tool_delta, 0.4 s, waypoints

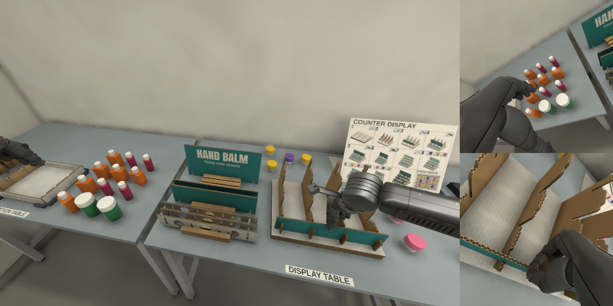R 329 548 305, -1 95 -32, 33 31 89, 0, tips 16 38 124, 17 53 125, 6 45 63, -10 43 56, -22 41 51. L -450 275 255, 0 100 1, 6 1 -100, 96, tips 15 12 123, 21 -106 124, 4 -106 125, -13 -107 122, -28 -104 102. Base. Head -3 39. Camera 1490, 0 62 78, 100 0 0

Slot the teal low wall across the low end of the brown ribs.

R500500502501500500500t500507498i501494498m500500500r500500500l501499501 L500500500500500500500 B500500500
